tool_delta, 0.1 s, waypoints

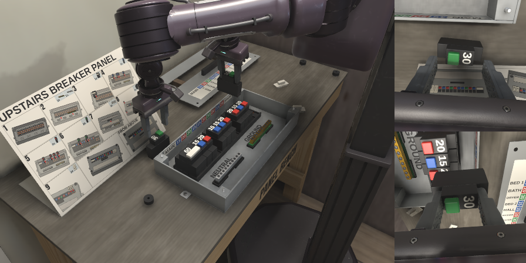R 95 572 931, 12 98 16, -82 0 57, 43. L -127 649 780, 1 100 0, -64 0 -77, 60. Base. Camera 1572, -1 65 76, 100 1 0

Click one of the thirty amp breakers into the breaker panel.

R541475494500501496490 L500500500499500499500 B500500500
